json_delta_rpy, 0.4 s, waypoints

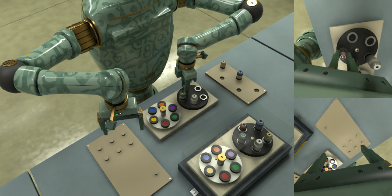R 431 -299 1042, 0 0 -100, -49 -87 0, 108. L 321 69 908, -1 -1 -100, 94 -34 -1, 23. Camera 936 -494 1764, -58 34 -74, 58 81 -8

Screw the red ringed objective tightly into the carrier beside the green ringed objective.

{"right": {"position": {"x": -0.3, "y": -0.1, "z": 0.1}}, "left": {"position": {"x": -0.5, "y": 0.0, "z": -0.4}, "rotation": {"roll": 0.0, "pitch": 0.0, "yaw": -0.1}, "grip": 0.33}}
